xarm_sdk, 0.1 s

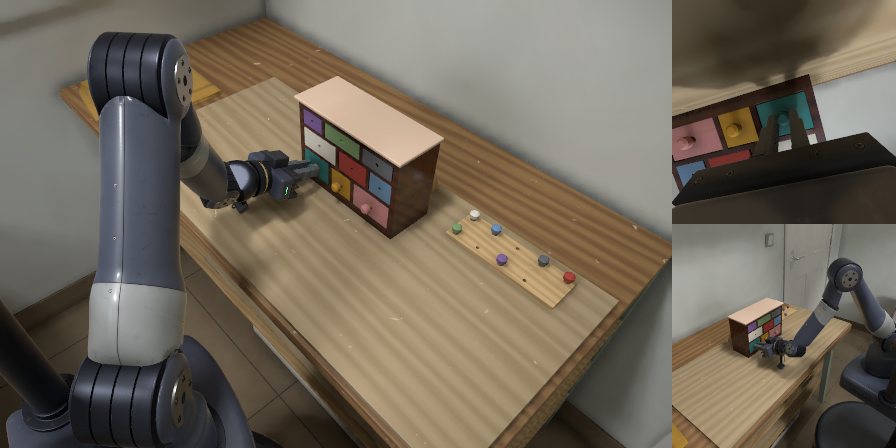R 499 369 65, 92 17 -34, -18 98 0, 17. Base. Camera 116 -354 747, 37 59 -72, 85 -52 1
arm.set_servo_cartesian([499.4, 369.1, 65.4, 179.8, 69.9, -169.9])
arm.set_gripper_position(133)
base.move(0.0, 0.0, 0.0)

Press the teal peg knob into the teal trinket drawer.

arm.set_servo_cartesian([504.1, 369.6, 64.8, 179.8, 69.9, -169.9])
arm.set_gripper_position(2)
base.move(0.1, -0.1, 0.0)
